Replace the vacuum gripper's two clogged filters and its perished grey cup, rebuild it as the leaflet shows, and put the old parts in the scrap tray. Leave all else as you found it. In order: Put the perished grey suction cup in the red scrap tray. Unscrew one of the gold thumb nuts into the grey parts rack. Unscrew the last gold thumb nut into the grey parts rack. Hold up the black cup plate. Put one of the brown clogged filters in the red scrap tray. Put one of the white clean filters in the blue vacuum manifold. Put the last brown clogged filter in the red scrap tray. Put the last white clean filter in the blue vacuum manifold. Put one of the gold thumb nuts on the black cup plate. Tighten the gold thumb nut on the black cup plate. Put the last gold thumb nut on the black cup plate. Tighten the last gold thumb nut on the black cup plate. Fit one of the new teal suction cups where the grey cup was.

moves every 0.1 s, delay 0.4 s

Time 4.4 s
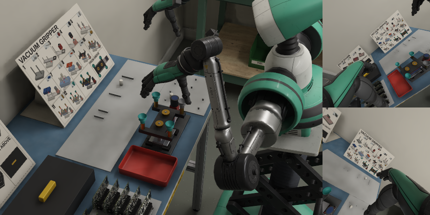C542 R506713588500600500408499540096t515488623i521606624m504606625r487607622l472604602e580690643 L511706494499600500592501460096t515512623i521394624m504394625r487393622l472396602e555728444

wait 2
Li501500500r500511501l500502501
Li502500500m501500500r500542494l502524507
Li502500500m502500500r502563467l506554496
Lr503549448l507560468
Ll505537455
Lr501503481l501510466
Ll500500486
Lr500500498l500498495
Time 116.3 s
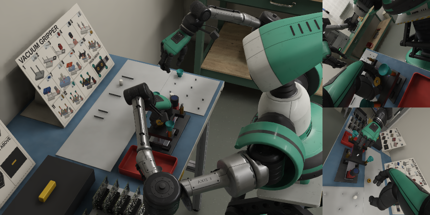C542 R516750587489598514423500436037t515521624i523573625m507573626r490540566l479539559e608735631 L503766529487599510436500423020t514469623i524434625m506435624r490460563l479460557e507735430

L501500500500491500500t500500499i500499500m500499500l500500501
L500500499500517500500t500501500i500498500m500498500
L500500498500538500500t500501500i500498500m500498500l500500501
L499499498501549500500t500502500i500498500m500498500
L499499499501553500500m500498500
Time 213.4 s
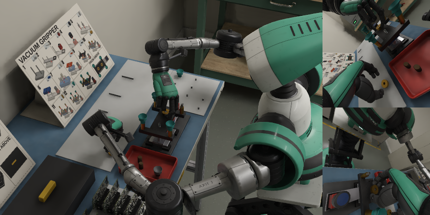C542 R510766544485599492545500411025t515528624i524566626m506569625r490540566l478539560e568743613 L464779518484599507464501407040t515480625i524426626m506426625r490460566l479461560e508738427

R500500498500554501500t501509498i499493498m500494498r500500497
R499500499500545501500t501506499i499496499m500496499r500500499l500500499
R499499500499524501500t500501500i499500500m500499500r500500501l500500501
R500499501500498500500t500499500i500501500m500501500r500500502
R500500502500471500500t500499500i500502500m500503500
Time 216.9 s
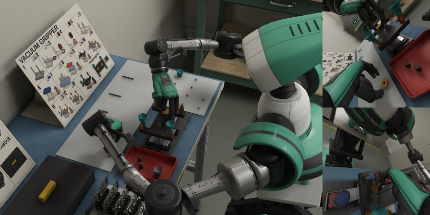C542 R510766544485599491548500413024t515529624i524566625m506570625r490540565l478539559e567744612 L463779518484599507464501407040t515480625i524426626m506426625r490460566l479461560e508738427

R502500498500556500500t501504499i499497499r500500497l500500498
R501499498500555500500t501507499i499495499m500497499r500500497l500500498
R500500498500554501500t501508499m500495499r500500497l500500498
R499500498500545501500t501505499i500497499m500497499r500500499
R499499500500524501500t500500499i500499500m500499500r500500501l500500501
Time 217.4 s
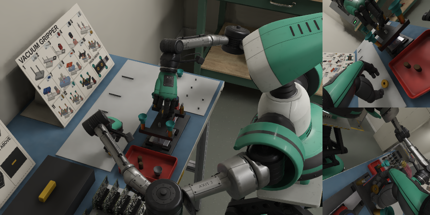C542 R510766544484599502491501400021t515531623i524566625m506568625r490540563l479540557e576743619 L464779518484599507464501407040t515480625i524426626m506426625r490460566l479461560e508738427

R499500501500506500500t500499499i500501500m500501500
R500500501t500498500i500502500m500502500
Rm500502500r500500501
hold
Ri499500500m500499500
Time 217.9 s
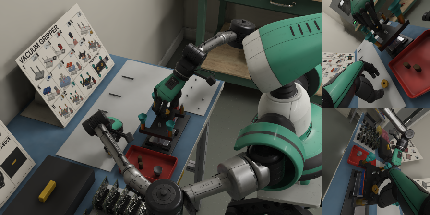C542 R511766544488598513428500431022t515530623i524566625m506568625r490540561l479540555e581738623 L464779518484599507464501407040t515480625i524426626m506426625r490460566l479461560e508738427

R500500500500492500500
R500500501500472500500
R500500502500455500500
R500499502499447500500
R499499502499443500500
R499499501499442500500e469505478
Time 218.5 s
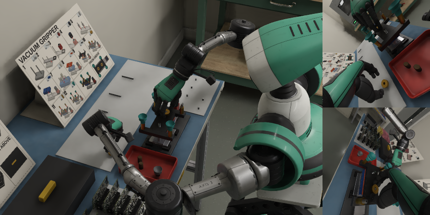C542 R511766544488598512431500427025t515529623i523568625m506569625r491540562l479540556e581738623 L464779518484599507464501407040t515480625i524426626m506426625r490460566l479461560e508738427

R499499501499445500500t500499501i501501500m500501500r500500504l500499504
R499499500499465500500i501500500m500499500
R500500499500488499500t500505499i500497499m500497499r499500502l500500501
R501500500501500499500t501513496i499493498m500493498r500500497l501500497
R501500500501506500500t500499500i500496500m500497500r500500501l501500500
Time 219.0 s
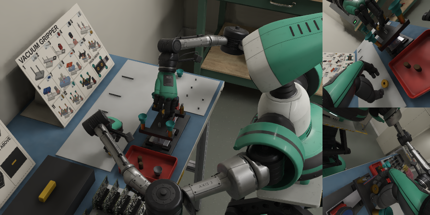C542 R510766544483598497520501402025t515529623i523569625m506569625r491540562l479540556e573743617 L464779518484599507464501407040t515480625i524426626m506426625r490460566l479461560e508738427

R501499500501526500500t501500500i500501500m500501500
R502499499501546500500t501507499i499498500m500498500r500501500l500501500e530495524
R502500499500555500500t502515496i499496499m500495498r500500497l500500498
R502500498500556500500t502516496i499494499m499493498
R501500498500555501500i499493498m499492497r500500497l501500497
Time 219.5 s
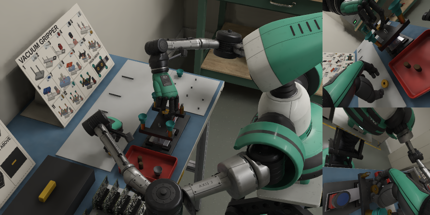C542 R510766544485599492546500411022t515530623i524567625m506567624r490540564l479539558e568743613 L464779518484599507464501407040t515480625i524426626m506426625r490460566l479461560e508738427

R500500497500553501500t502512496l501500498
R499499498500537501500t501505498i500497499m500496499r500500499l500500499
Rt500500499i500501500m501501500r500500502l500500502
R500500501500487500500t500499500i500502500m501502500r500500502
R501500502500462500500i500503500m500503500
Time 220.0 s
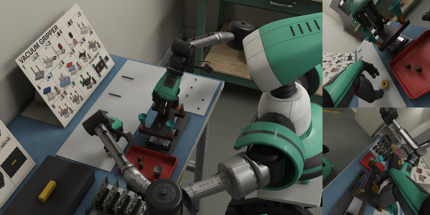C542 R511766544486599509455501411020t515532624i523566625m506567625r490540562l479539556e581739623 L464779518484599507464501407040t515480625i524426626m506426625r490460566l479461560e508738427

R500500502499448500500t500499500i500503500m500503500
R499499502499443500500
R499499502499442500500
R499499501499441500500t500497500i500499500m500499500r500500501l500500501
R499499500499453500500t500502501i500497501m500496501r499500503l500500502
